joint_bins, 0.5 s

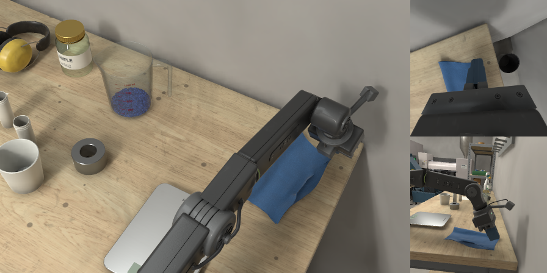R joints 8 69 28 -3 53 2, 706 -153 67, 48 -10 -87, -16 -99 3, 0. Camera -50 -219 925, 57 29 -77, 48 -88 3

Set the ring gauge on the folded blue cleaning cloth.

126 120 131 131 158 129 0
